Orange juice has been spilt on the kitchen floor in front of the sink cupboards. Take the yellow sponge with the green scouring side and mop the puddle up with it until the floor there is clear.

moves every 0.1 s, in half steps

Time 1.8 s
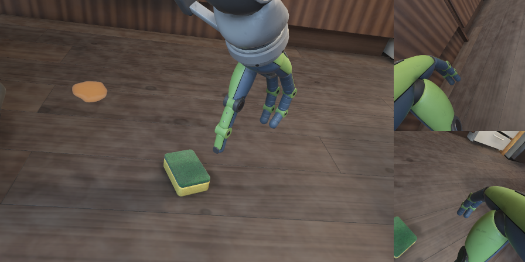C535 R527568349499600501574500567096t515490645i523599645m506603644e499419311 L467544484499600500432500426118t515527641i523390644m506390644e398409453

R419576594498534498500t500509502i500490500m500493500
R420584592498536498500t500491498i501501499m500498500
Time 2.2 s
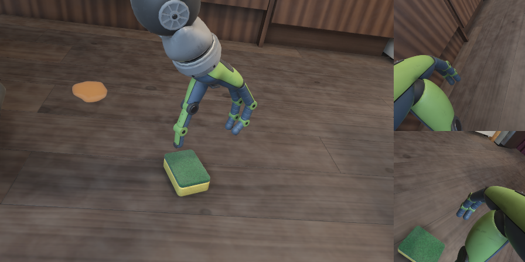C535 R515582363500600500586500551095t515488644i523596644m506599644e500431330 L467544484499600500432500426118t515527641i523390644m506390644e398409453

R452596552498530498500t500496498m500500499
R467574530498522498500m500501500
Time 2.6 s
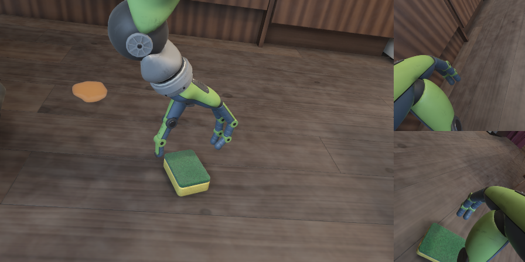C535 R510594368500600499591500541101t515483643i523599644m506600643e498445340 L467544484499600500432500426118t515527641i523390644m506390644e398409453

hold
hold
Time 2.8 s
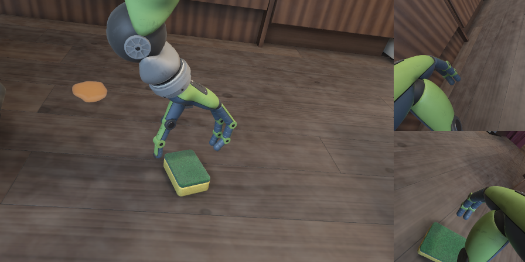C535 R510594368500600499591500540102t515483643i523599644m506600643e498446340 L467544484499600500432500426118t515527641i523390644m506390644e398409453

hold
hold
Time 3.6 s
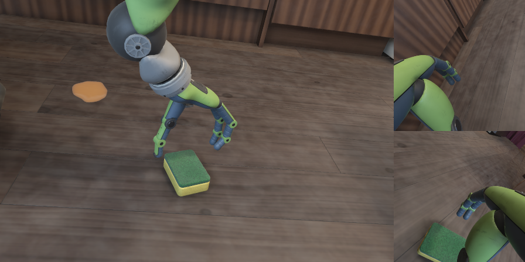C535 R510594368500600499591500540102t515483643i523599644m506600643e498446340 L467544484499600500432500426118t515527641i523390644m506390644e398409453

R500500500i500501499m500499500
R502514502t500503502i500496499m500495500
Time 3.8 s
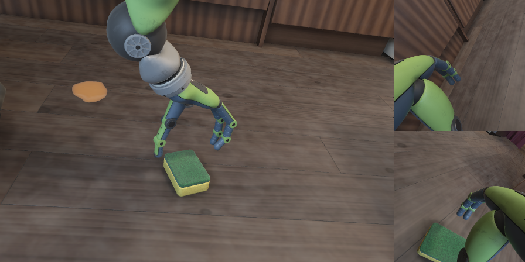C535 R510594368500600499591500540101t515483643i523599644m506599643e498446340 L467544484499600500432500426118t515527641i523390644m506390644e398409453

R502530502t500505500
R504550500t500503502i500495500m500495500
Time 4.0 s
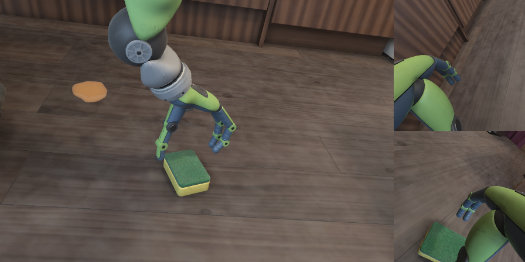C535 R511597368500600499591500540094t515486644i523595643m506595643e497447340 L467544484499600500432500426118t515527641i523390644m506390644e398409453

R502562500t500502501
R502562500t500502500m500499500
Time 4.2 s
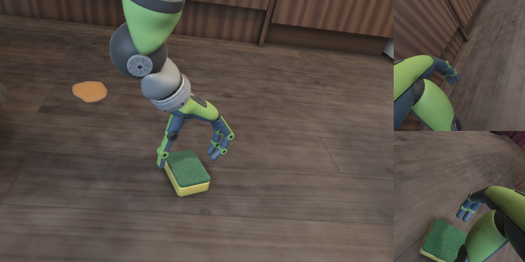C535 R511602368500600499591500541092t515486645i523593643m506593643e496452340 L467544484499600500432500426118t515527641i523390644m506390644e398409453

R500552500t500505502i500496500m500499500
R500534500t500501499i500500501
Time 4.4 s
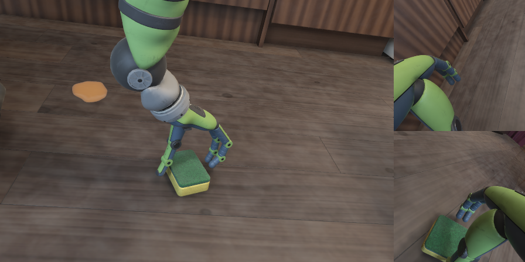C535 R511606368500600499591500541089t515489646i523591644m506593644e495457341 L467544484499600500432500426118t515527641i523390644m506390644e398409453

Rt500502497i500501500
Rt500500497
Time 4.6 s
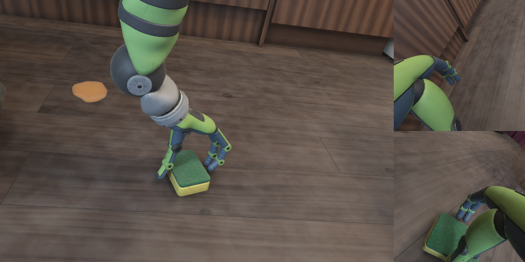C535 R511608368500600499591500541091t515487644i523593644m506593644e495459341 L467544484499600500432500426118t515527641i523390644m506390644e398409453

Rt500502498i500498499m500497500
Rt500507501i500492500m500492500
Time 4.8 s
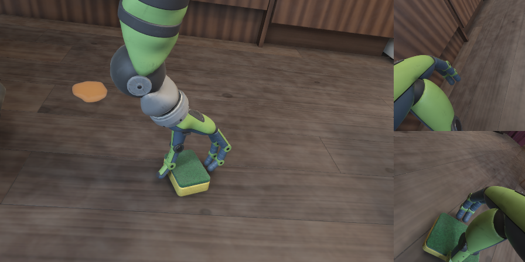C535 R511608368500600499591500540087t515489643i523592643m506591644e495459341 L467544484499600500432500426118t515527641i523390644m506390644e398409453

Rt500512502i500487500m500488500
Rt500512502i500487500m500488500
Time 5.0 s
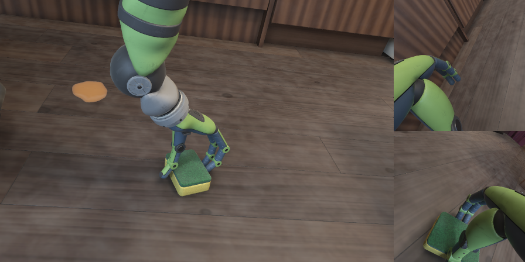C535 R511608368500600499591500540071t515497644i523583644m506583644e495459341 L467544484499600500432500426118t515527641i523390644m506390644e398409453

Rt500512502i500488500m500488500
Rt500512501i500490500m500490500
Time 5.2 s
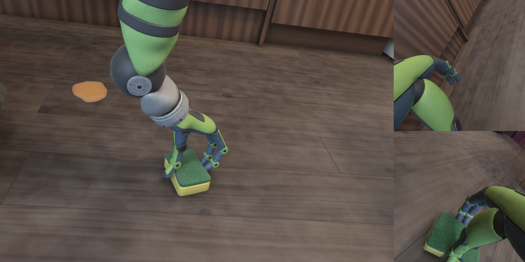C535 R511608368500600499591500540059t515503645i523577644m506577644e495459341 L467544484499600500432500426118t515527641i523390644m506390644e398409453

Rt500504501i500498500m500499500
Rt500508501i500495499m500497499
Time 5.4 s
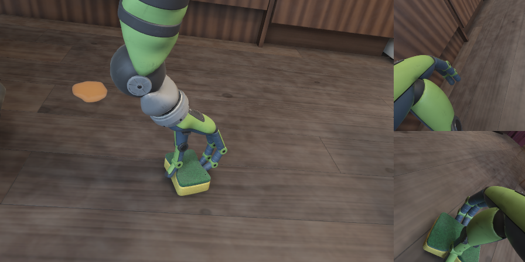C535 R511608368500600499591500541057t515505646i523576644m506577644e495459341 L467544484499600500432500426118t515527641i523390644m506390644e398409453

Rt500510502i499492499m500495499
hold
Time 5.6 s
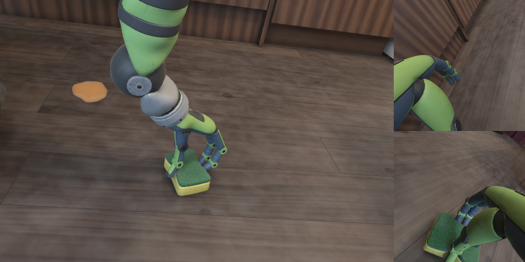C535 R511608368500600499591500540050t515508646i523573644m506574644e495459341 L467544484499600500432500426118t515527641i523390644m506390644e398409453

Rt500509501
Rt500509501i500495499m500496499
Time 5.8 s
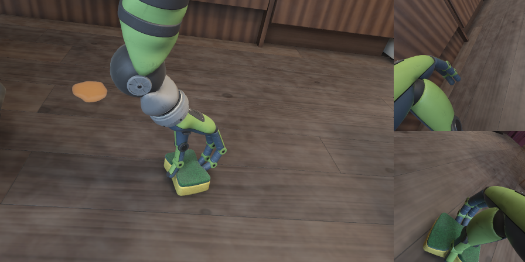C535 R511608368500600499591500540048t515510647i523572644m506573644e495459341 L467544484499600500432500426118t515527641i523390644m506390644e398409453

Ri500495499m500496499
Rt500508501i500494499m500495499
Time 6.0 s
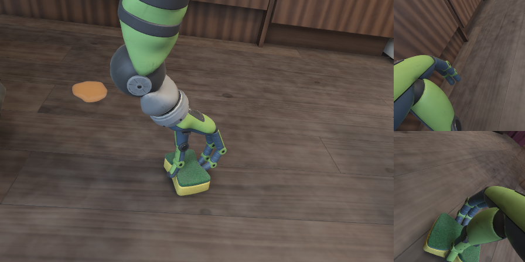C535 R511608368500600499591500540046t515511647i523571643m506573643e495459341 L467544484499600500432500426118t515527641i523390644m506390644e398409453

Rt501508501
R498496500
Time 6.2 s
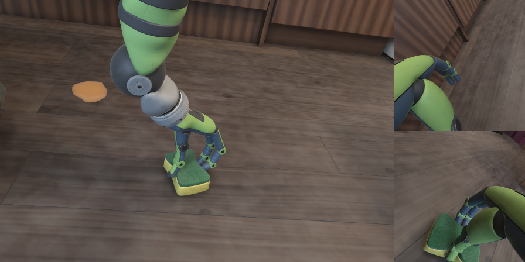C535 R511608368500600499591500540044t515512647i523570643m506572643e495459341 L467544484499600500432500426118t515527641i523390644m506390644e398409453

R493480507t501508501i499495499
R486460516
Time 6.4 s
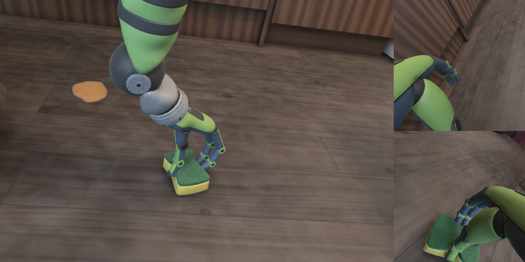C535 R510606369500600499591500540044t515512647i523569643m506571643e495458341 L467544484499600500432500426118t515527641i523390644m506390644e398409453

R472442538t500507500
R457434560t500506500i500496499
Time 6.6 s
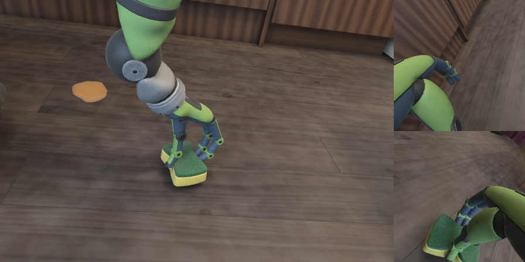C535 R508602372500600499591500540043t515512646i522569643m506571643e495455342 L467544484499600500432500426118t515527641i523390644m506390644e398409453

R440444584t500505501i500497500e495460559
R427462599t500504501m500497500
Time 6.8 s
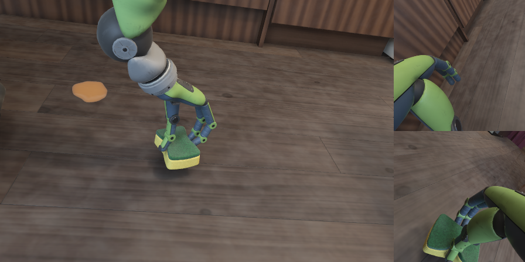C535 R504597378500600500591500540044t515512647i523570644m506571643e495451347 L467544484499600500432500426118t515527641i523390644m506390644e398409453

R420478608t500503501i500498500
R415490611t500502500
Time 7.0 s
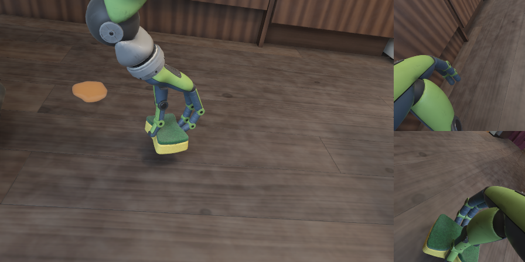C535 R497596387500600499591500540045t514510647i523570644m506571644e494450353 L467544484499600500432500426118t515527641i523390644m506390644e398409453

R415496613
R417498615t501504500
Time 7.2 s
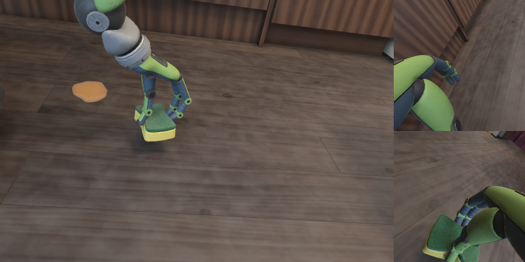C535 R491596396500600499591500540047t514509646i523570644m506571644e491451360 L467544484499600500432500426118t515527641i523390644m506390644e398409453

R419500614t501506501i500497499
R417500615e453522580
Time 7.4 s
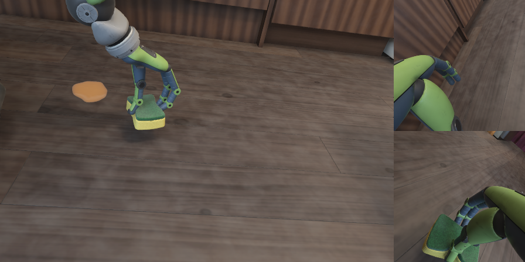C535 R485596405500600499591500540046t515509646i523570644m506571644e488452367 L467544484499600500432500426118t515527641i523390644m506390644e398409453

R413498613t500505500
R413496613t500504501i500498500
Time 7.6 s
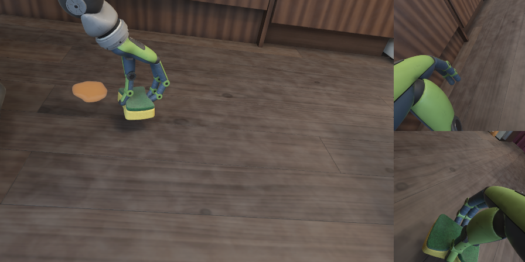C535 R478596414500600499591500540046t515510646i523570644m506571644e484454373 L467544484499600500432500426118t515527641i523390644m506390644e398409453

R415498615
R419506614m500498499
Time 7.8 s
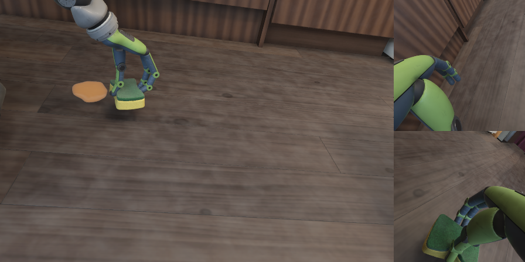C535 R473596420500600499591500540047t515509646i523571644m506571644e479455380 L467544484499600500432500426118t515527641i523390644m506390644e398409453

R423518612
R426532606t501508501i499495499m500496499e429552559
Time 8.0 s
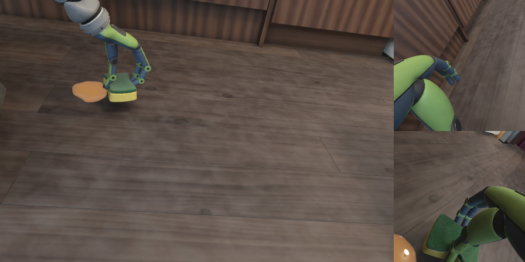C535 R467597429500600499591500540048t515509646i523571644m506571644e474457386 L467544484499600500432500426118t515527641i523390644m506390644e398409453

R436540584t501512501i499493498
R449542565502500500500i499493498m500495499
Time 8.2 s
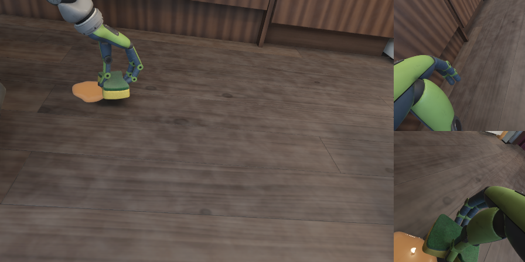C535 R461600437500600499591500540045t515510646i523570644m506570644e468462390 L467544484499600500432500426118t515527641i523390644m506390644e398409453

R468530538t500509501m500496499
R482518520t500506500i500496499
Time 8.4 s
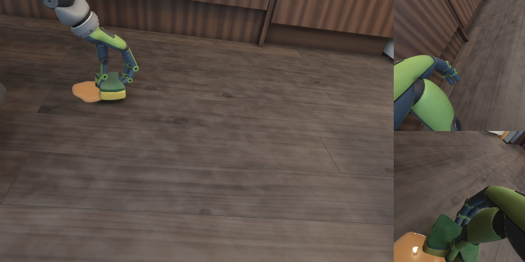C535 R458604442500600499591500540042t515513646i523568643m507570644e464466392 L467544484499600500432500426118t515527641i523390644m506390644e398409453

R493506507t500504501i500497500m500498500
Rt500503501i500498500
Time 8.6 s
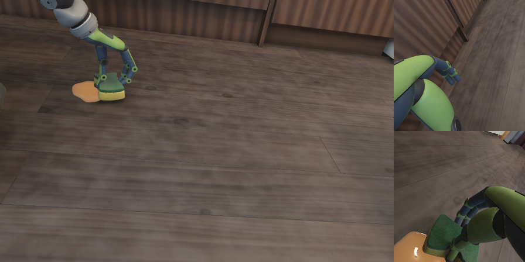C535 R457604442500600500591500541043t515512646i523569644m507570644e463467393 L467544484499600500432500426118t515527641i523390644m506390644e398409453

hold
Rt500503500i500498499
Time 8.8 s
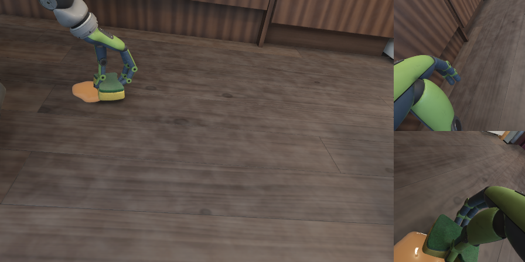C535 R457604442500600500591500541045t514510646i523569644m507570644e463467393 L467544484499600500432500426118t515527641i523390644m506390644e398409453

R500500498
R496514497t501504500
